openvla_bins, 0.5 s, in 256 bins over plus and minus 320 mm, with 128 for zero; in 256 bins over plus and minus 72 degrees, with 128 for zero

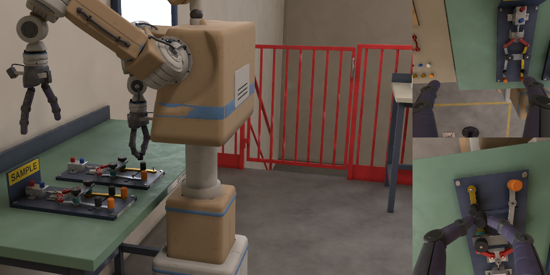R -225 52 1740, 1 96 28, -44 25 -86, 16, tips 0 -17 146, 0 15 146. L -424 -40 1319, 0 96 27, 28 -26 92, 126, tips 0 75 146, 0 -74 147. Base. Camera 1472, 0 -96 -27

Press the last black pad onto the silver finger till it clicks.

121 142 108 128 127 128 3 128 128 128 128 128 128 128 128 128 128 128 128 255 128 128 128 128 128 128 128 128 128
